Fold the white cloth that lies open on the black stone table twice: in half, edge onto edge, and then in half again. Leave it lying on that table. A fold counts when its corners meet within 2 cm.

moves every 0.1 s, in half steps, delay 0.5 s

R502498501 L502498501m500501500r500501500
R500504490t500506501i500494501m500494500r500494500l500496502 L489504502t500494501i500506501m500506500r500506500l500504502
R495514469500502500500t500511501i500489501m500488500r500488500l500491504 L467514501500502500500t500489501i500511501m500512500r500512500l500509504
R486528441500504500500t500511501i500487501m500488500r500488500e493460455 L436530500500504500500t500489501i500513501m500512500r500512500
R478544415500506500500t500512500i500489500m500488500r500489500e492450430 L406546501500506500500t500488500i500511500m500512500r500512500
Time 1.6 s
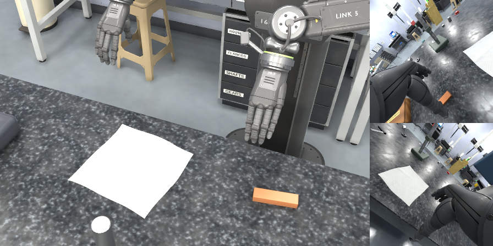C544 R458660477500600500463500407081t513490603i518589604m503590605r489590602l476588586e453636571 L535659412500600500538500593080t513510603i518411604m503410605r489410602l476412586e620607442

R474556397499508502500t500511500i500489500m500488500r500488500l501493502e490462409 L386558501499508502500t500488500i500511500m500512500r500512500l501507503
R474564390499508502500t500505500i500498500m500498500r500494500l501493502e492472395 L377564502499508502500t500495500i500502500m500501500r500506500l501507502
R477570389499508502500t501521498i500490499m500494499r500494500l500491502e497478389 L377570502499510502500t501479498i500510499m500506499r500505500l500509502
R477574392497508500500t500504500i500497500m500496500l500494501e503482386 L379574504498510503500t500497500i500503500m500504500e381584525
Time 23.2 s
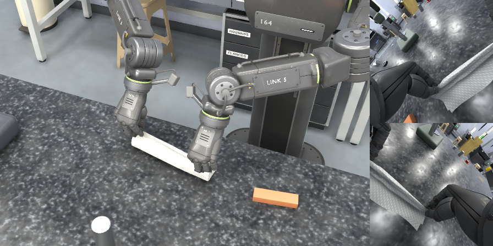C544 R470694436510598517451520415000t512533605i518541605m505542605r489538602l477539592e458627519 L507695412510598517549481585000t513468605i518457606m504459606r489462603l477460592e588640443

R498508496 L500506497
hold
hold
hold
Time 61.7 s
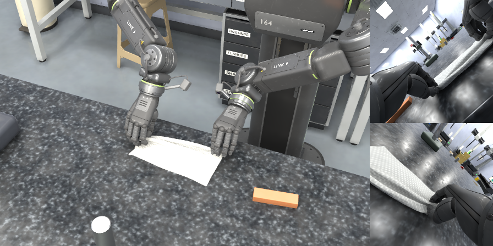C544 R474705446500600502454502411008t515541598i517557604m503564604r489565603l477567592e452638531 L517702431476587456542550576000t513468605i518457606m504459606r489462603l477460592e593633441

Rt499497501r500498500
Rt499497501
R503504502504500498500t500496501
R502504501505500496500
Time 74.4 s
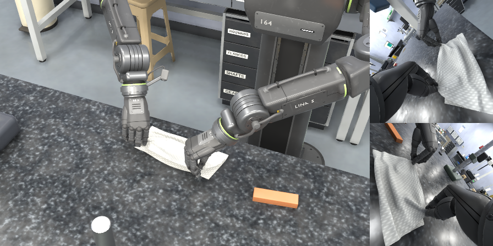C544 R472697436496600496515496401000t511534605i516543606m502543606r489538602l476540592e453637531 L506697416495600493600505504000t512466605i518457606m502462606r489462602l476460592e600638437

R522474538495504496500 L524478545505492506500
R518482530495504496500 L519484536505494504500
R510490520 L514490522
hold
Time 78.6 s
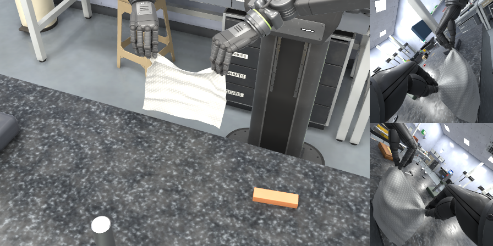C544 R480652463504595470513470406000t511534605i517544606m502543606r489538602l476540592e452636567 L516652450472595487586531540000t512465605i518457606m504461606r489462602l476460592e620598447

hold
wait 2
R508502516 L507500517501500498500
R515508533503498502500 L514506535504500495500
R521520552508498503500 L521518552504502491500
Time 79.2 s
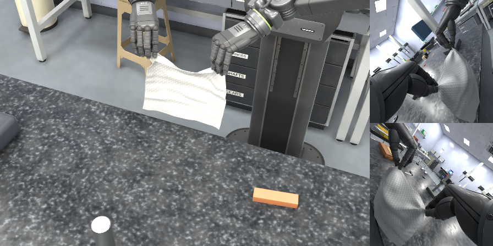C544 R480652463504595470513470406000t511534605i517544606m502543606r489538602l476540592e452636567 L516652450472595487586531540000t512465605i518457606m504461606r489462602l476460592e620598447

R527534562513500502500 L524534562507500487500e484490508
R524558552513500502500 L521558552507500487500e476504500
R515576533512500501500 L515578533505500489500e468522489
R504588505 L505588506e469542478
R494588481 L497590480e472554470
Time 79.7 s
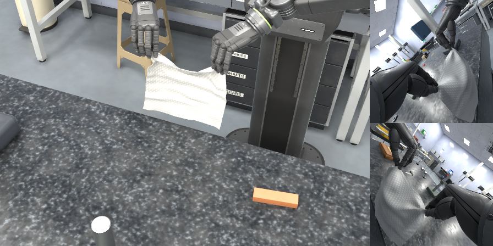C544 R481653466504596471513471405000t511534605i517544606m502543606r489538602l476540592e453638570 L517653452473596487587530540000t512465605i518457606m504461606r489462602l476460592e620598447

R486580458500500500500 L487580456500500500500e481560469
R481568441497500500500 L482570440498500503500e485560469
R474558427496500499500 L477558426496500505500e490558473
R470550419494500501500 L474550420498500506500e492552477
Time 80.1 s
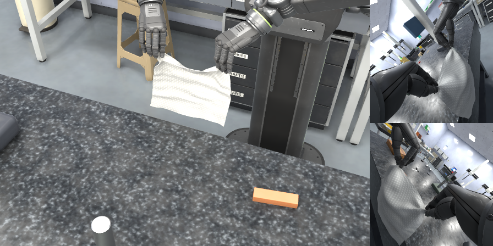C544 R483662473503597477514477404000t511534605i517544606m502543606r489538602l476540592e454641575 L520662460479597490588523541000t512465605i518457606m504461606r489462602l476460592e616600446

R469542413493500500500 L473544414498498506500e491550481
R469538413493502500500e489486420 L472540413498498506500e489546485
R469536413493502500500e493486418 L472536413495496506500e485546487
R468534415493502500500 L472536413495496506500e481544489
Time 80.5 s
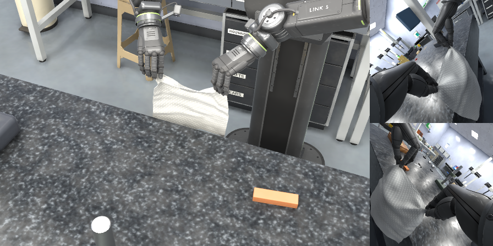C544 R481675467503597477514477404000t511534605i517544606m502543606r489538602l476540592e452640569 L518675453480597491588522541000t512465605i518457606m504461606r489462602l476460592e613609441

R468532415493502500500 L473534414495496506500
R469532416492502501500 L472532416497496508500
R471530414 L472534416
R469530416492502501500 L472532416498496506500
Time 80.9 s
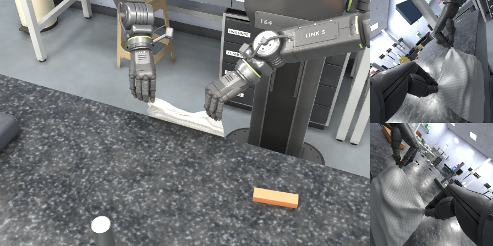C544 R476682453504597475514474404000t511534605i517544606m502543606r489538602l476540592e450638556 L513682440477597490588525541000t512465605i518457606m504461606r489462602l476460592e611616439

R469530413 L472532416496498505500e471554496
R469530413494504501500 L472532416496498505500e467558498
R469532413494504501500 L471534414496498505500e464562501
R470530412 L471534414e455558507
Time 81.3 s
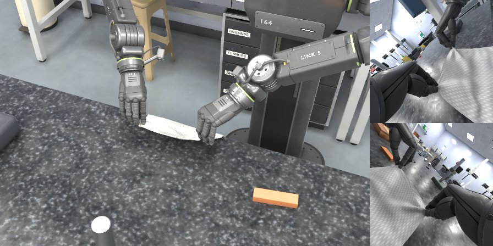C544 R471688439504596472513471405000t511534605i517544606m502543606r489538602l476540592e450638544 L508688426474596488586529542000t512465605i518457606m504461606r489462602l476460592e608623437

R470530412 L471532414e446556513
R471530414496502499500 L469532416498498503500e441562519
R473528421496502499500 L473526421496496505500
R477524429 L474522430
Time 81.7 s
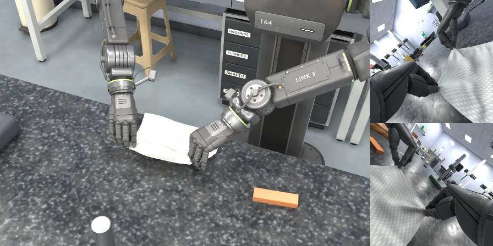C544 R465694426504595469512469406000t511534605i517544606m502543606r489538602l476540592e453639531 L503694412473595486585531543000t512465605i518457606m504461606r489462602l476460592e603631437

R484518444494502501500 L481514444
R489514457 L489514460
R495508476497502500500 L496510478
R498502489
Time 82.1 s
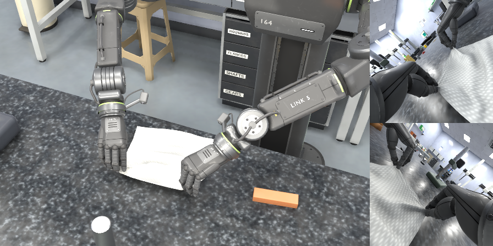C544 R460699412504595468511468406000t511534605i517544606m502543606r489538602l476540592e457646518 L498700398472595486585532543000t512465605i518457606m504461606r489462602l476460592e595640439

hold
hold
L502498504499500502500
hold
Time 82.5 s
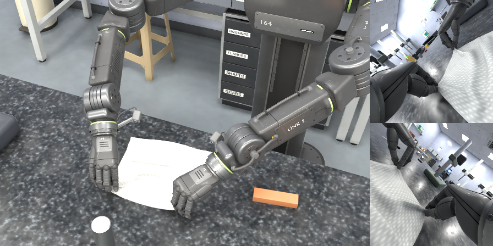C544 R457702403504594466511466407000t511534605i517544606m502543606r489538602l476540592e461652512 L495702389471594484584533544000t512465605i518457606m504461606r489462602l476460592e590649442

hold
hold
R502498501507500500500t504524489i500487494m502494496r500502501l499502500 L506498502504500495500t503479490i498513494m500505496r500497501l499498501
R500500503516500502500t503506496i501501499m501506499r499509501l498510502 L507500500508500489500t501496497i499499500m499491500r499487502l498490502
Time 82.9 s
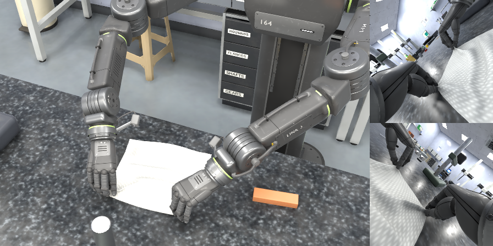C544 R457703402504594466510466407000t511534605i517544606m502543606r489538602l476540592e462653510 L494703388470594484583533544000t512465605i518457606m504461606r489462602l476460592e588652443

R499502502522500504500t502485499i501517500m501515500r499522502l499524501 L508500499510500483500t500516500i499483500m499477501r498478502l499477501
R496502502522500504500t501477500i499521500m501522500r500526500l501525500 L509502501511500481500t500523500i499478499m500477500r499473501l501475499
R495500504518500503500t501475500i499522499m501519499r500519500 L513502502508500486500t501524500i499478498m500484499r501482499l502483498
R492496504t500484500i500511499m501511499r501510499 L515500503t500513500i500488499m500490499r502492498l502492499
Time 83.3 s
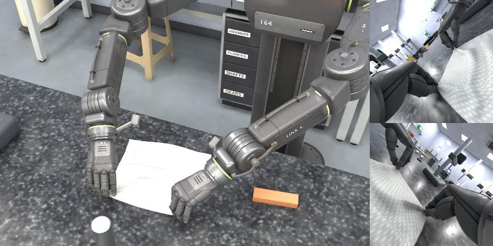C544 R457703401504594466510466406000t511534605i517544606m502543606r489539602l476541592e462653510 L494703388471594484584533544000t512465605i518457606m504461606r489461602l476459592e588652443

R493494507t500489499r501504499l501503499 L516494502t500509500i500496500r501498498l501496499
R491486506t500493500 L517486500501498498500t500507500
R490472510503498500500t500495500i500499500 L522472501502496497500t500506500
R489458519504496501500t500500501 L528456506504490495500t500501500e540470472
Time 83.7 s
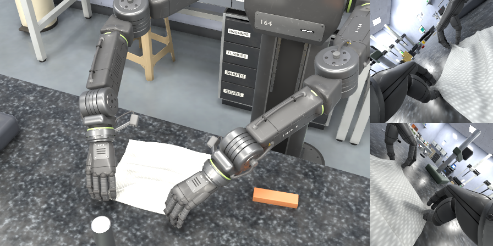C544 R456704402502597477510477403032t513519604i518563606m503563606r488563603l476566593e465651506 L495704387479597490586523545031t513482604i517437605m503439606r488435604l476435592e582653447

R485442538509494501500t500503500 L544440517506484492500t500498500e567446462
R481434560513490502500t500504500 L564434531507478490500
R477438580515490503500e464454553 L582436544508472489500
R476444591516488502500 L590446553509470487500
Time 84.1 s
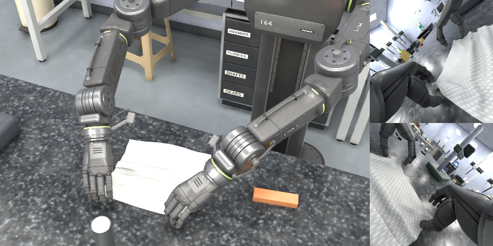C544 R454702402502598480511480403047t513508604i518567605m504567605r489567602l477569592e465650505 L497703387481598491586521546044t513490604i517433605m503433605r489433602l477431592e585651445

R479456586513490502500 L584458551508474489500
R486468574512492501500 L570470543507478490500
R492480549509494501500 L546482528
hold
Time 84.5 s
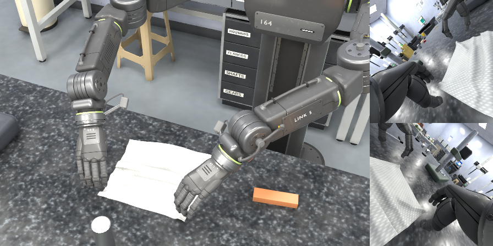C544 R450693410502599486515485402044t513511604i518567605m504567605r489567602l477569592e461644511 L505693390487599492582515555043t513489604i517433605m503433605r489433602l477431591e597640438

L513496507502498497500
hold
L503498502
hold
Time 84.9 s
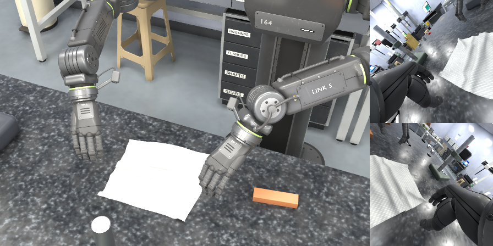C544 R447688422501600492520492402043t513511604i518567605m504567605r489567602l477569592e456640521 L516688397493600494574509566043t513489604i517433605m503433605r489433602l477431591e608629436

R509498501500504500500t500505500i500495500m500495500r500495500l500495500 L498500506500496500500t500499500i500501500m500501500l500501500
R516500499500510500500 L490502510501490498500e480494508
R530504497503520500500t500505500i500495500r500495500l500495500 L480504520503480500500e460490511
R541508495504528501500t500504500i500495500m500495500r500495500l500496500 L470506528504470498500
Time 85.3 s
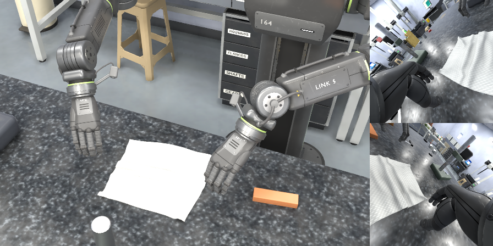C544 R447687423501600493521493402043t513511604i518567605m504567605r489567602l477569592e456639521 L518687398494600495574508567043t513489604i517433605m503433605r489433602l477431591e609629436

R552512493504534501500t500504500 L464510533504464498500
R555518493506538499500t500501500i500501500m500499500 L460516535504460495500
R553524492503540500500t500509498i500495499m500498499 L461524533504458495500
R549530494503540500500t500501500i500499500m500499500e512480477 L465532531504458495500
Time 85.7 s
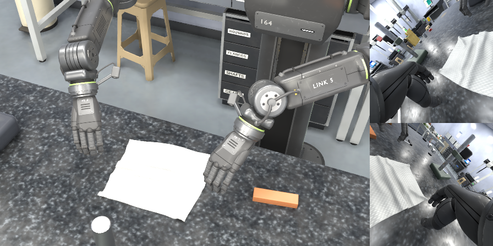C544 R449688423501600494516494402034t513516604i518562605m504562605r489563602l477564592e456638522 L516688399495600496571507570041t513488604i517434605m503434605r489433602l477432591e606628437

R541536495503538500500t500505499i500497499 L471536526504460498500
R530536497503534500500t501513497i500493499m500496500 L480538520504464498500e445538522
R520534500503530500500t500498501i500502501m500500501 L488536513501470498500e457546515
R513528499503524500500i500503501 L494530508501476498500e470546510
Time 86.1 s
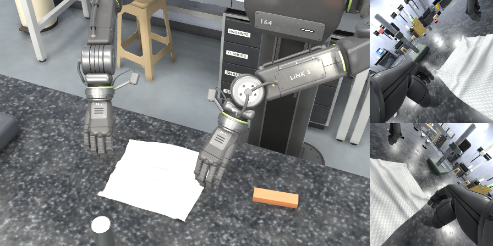C544 R456690422500600497496497400027t513519604i518559605m504559605r489559602l477561592e456635521 L510690404498600498555503584041t513488604i517434605m503434605r489433602l477432591e596627440

R507520500503516500500m500502500 L498522506501484498500
hold
L503504502500496500500
R503500502500502500500
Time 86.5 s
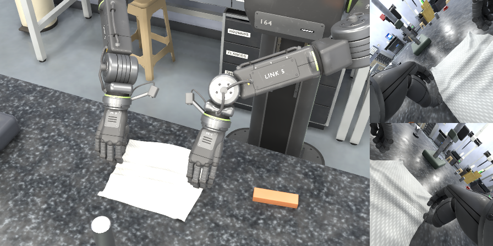C544 R461696421500600498477498403014t513529602i518554604m504556605r489559602l477561592e458633517 L506696407500600499537501593041t513488604i517434605m503434605r489433602l477432591e587632444

hold
hold
hold
L503500502
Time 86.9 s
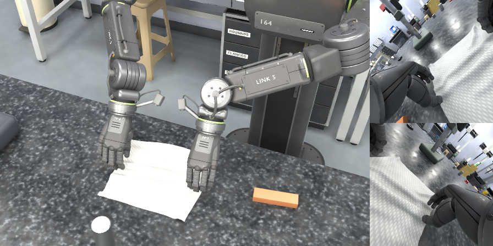C544 R462699421500600499471499404026t513520605i518558605m504558605r489559602l477561592e459634516 L505699408500600500530500595041t513488604i517434605m503434605r489433602l477432591e585636444

R502508501 L503508502
R502518501 L503518500
R502524501 L503522500
R502522501 L503522500
R503516502 L503516502
R503512502 L503512502
R504510501 L503510502
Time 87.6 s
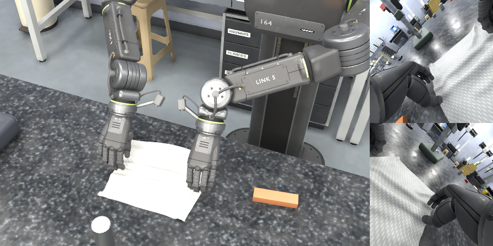C544 R462700421500600499470500405026t513520605i518558605m504558605r489559602l477561592e459634515 L505700408500600500530500596041t513488604i517434605m503434605r489433602l477432591e585637444

R504508501 L503508502
R503508500 L503508500
R502506501 L503508500
R503508502 L503508500
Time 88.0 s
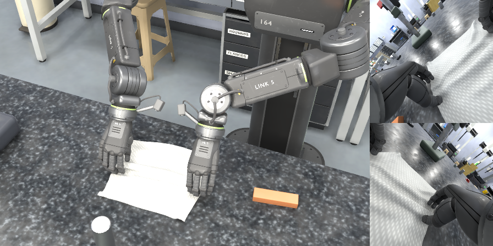C544 R462704421500600499470500405026t513520605i518558605m504558605r489559602l477561592e459636515 L505703408500600500530500596041t513488604i517434605m503434605r489433602l477432591e585639445

L502508501
R502506501 Lm500499500
R502506501502498501500t500499500
hold
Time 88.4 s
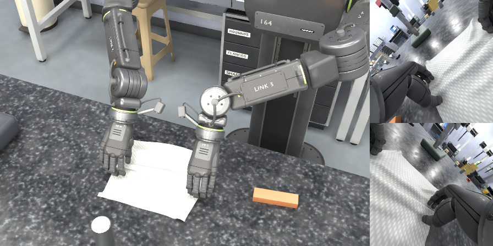C544 R462705421500600499470499405026t513520605i518558605m504558605r489559602l477561592e459637515 L505705408500600500530500595041t513488604i517434605m503434605r489433602l477432591e584640445

Rm499501501 Li501500500
hold
Lt499499501m500499501
hold
